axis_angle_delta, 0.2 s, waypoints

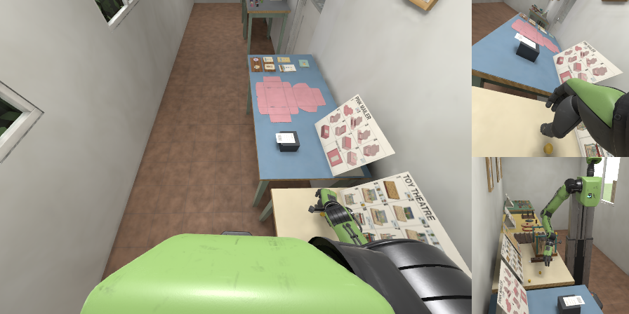R 337 -391 914, 5 -5 -100, 92 -38 6, 34, tips 15 22 125, 24 72 126, 7 71 125, -10 40 66. Base. Camera 117 1 1683, 51 2 -86, 3 -100 0

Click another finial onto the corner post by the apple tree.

position: -2.4 -3.3 -2.4; rotation: 0.40 -0.01 -0.92 2.7; gripper: 3.4; thumb: 0.0 0.0 0.0; middle: 0.0 0.0 0.0; ring: 0.0 0.0 0.0
base: 0.0 0.0 0.0
